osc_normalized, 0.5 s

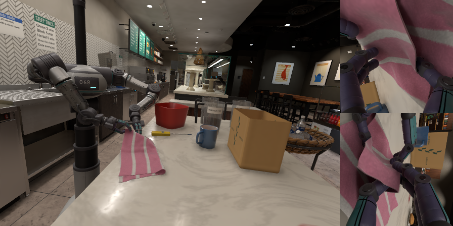R 400 103 941, 39 85 -34, 15 31 94, 0, tips 0 -2 97, 8 1 98, -8 1 98. L 405 147 903, 84 -28 -46, -44 15 -89, 39, tips 0 26 96, 8 -25 97, -8 -25 96. Camera 1007 -164 1176, -76 61 -22, 61 79 8

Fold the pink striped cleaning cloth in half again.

[0.000, 0.000, 0.000, 0.000, 0.000, 0.000, 1.00, 0.000, 0.000, 0.000, 0.000, 0.000, 0.000, 0.000, 0.000, 0.000, 0.080, 0.192, 0.000, 0.022, 0.048, 0.029, 0.06, 0.000, 0.000, 0.000, 0.000, 0.000, 0.000, 0.000, 0.000, 0.000]
